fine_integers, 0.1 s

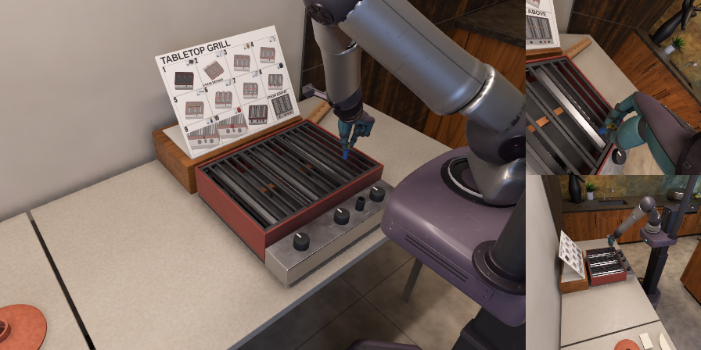R 440 -97 205, 0 0 -100, 29 -96 0, 4, tips 14 35 124, 24 52 125, 6 56 126, -10 43 56, -22 42 51. Base. Camera -126 641 833, 61 -48 -64, -62 -79 1
43972,-9698,20485,31049,4666,27,426,1425,3459,12376,2392,5205,12505,607,5566,12589,-975,4318,5600,-2211,4168,5123,0,0,0

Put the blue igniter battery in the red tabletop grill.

38380,-6851,20152,31369,1792,-38,0,1395,4700,11979,2295,4877,12386,560,4582,12137,-991,4256,5561,-2153,4091,5197,0,3,-2
